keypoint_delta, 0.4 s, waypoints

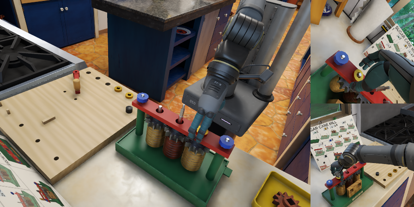R 141 314 329, 0 100 -1, -58 -1 -82, 45, tips 12 10 105, 18 68 106, 4 68 106. Base. Camera 471, 7 61 79, 99 -11 0

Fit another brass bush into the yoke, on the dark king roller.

R497447506502500504496500497t500499500i500501500m500500500 B500500500
